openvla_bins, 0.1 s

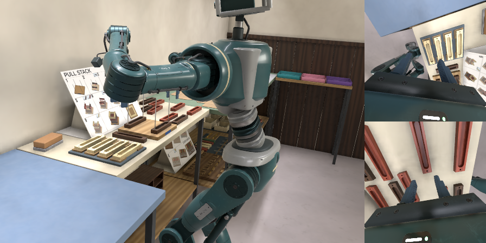R -54 -141 1779, -6 95 30, 93 16 -34, 45. L -209 -67 1057, -6 95 30, -61 -28 74, 66. Base. Camera 493, 6 -95 -30

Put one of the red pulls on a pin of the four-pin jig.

133 132 140 128 128 128 104 128 128 128 128 128 128 153 128 128 128
